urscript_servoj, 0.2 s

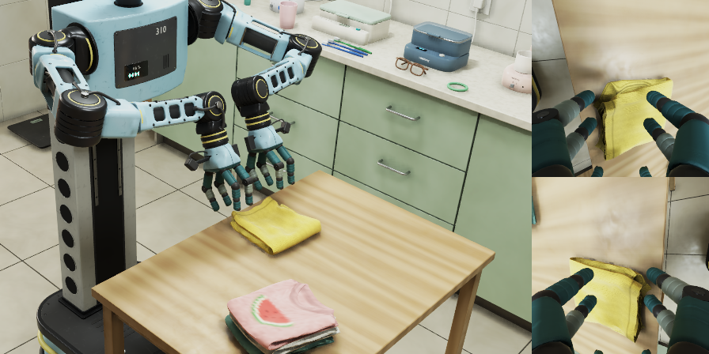R joints 85 30 -99 115 54 -83 -86, 471 -61 868, 45 -4 -89, -89 7 -45, 59, tips 18 -38 131, 19 37 131, -19 37 131, -19 -38 131. L joints 70 37 -83 118 -133 86 75, 478 77 871, 45 -4 -89, 89 -7 45, 58, tips 19 37 131, 19 -37 132, -19 -37 132, -19 37 131. Torso joints 651. Base. Camera 1451 -1158 1766, -55 68 -49, 75 66 7
servoj([1.4905, 0.5252, -1.7275, 2.0088, 0.9485, -1.4510, -1.4968]) # right
rq_move(120) # right
set_thumb([0.018, -0.038, 0.131]) # right
set_index([0.019, 0.037, 0.131]) # right
set_middle([-0.019, 0.037, 0.131]) # right
set_ring([-0.019, -0.038, 0.131]) # right
servoj([1.2194, 0.6465, -1.4444, 2.0547, -2.3134, 1.4964, 1.3060]) # left
rq_move(122) # left
set_thumb([0.019, 0.037, 0.131]) # left
set_index([0.019, -0.037, 0.132]) # left
set_middle([-0.019, -0.037, 0.132]) # left
set_ring([-0.019, 0.037, 0.131]) # left
set_torso([0.651])
set_base([0.000, 0.000, 0.0000])

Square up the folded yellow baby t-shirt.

servoj([1.4996, 0.5267, -1.7053, 2.0023, 1.0003, -1.4601, -1.5199]) # right
rq_move(118) # right
set_middle([-0.019, 0.038, 0.131]) # right
servoj([1.2301, 0.6481, -1.4248, 2.0512, -2.2644, 1.5101, 1.2909]) # left
rq_move(120) # left
set_base([0.000, 0.000, 0.0001])
